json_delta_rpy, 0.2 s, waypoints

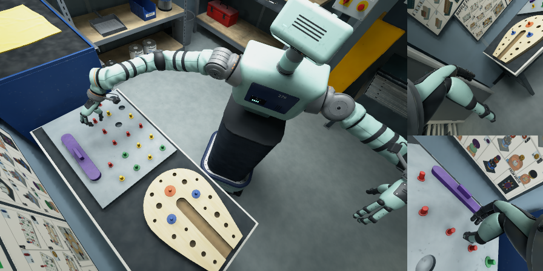R 427 -655 99, 0 1 -100, 89 -45 0, 28, tips 13 19 105, 18 59 105, 3 60 105. L 459 305 323, 0 0 -100, -91 42 0, 81, tips 13 10 103, 18 -89 104, 3 -90 105. Base. Camera 743 -134 794, -54 -8 -84, -34 93 13

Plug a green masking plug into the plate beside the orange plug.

{"right": {"position": {"x": -21.7, "y": -47.0, "z": -1.8}, "rotation": {"roll": -0.4, "pitch": 0.2, "yaw": -3.0}, "thumb": {"thumb_x": 0.0, "thumb_y": -0.5, "thumb_z": 0.0}, "index": {"index_x": 0.0, "index_y": 0.1, "index_z": 0.0}, "middle": {"middle_x": 0.0, "middle_y": -0.3, "middle_z": 0.0}}, "left": {"position": {"x": -0.1, "y": -0.1, "z": 0.0}}, "base": {"forward": -0.1, "left": 0.0, "turn_left": 0.0}}
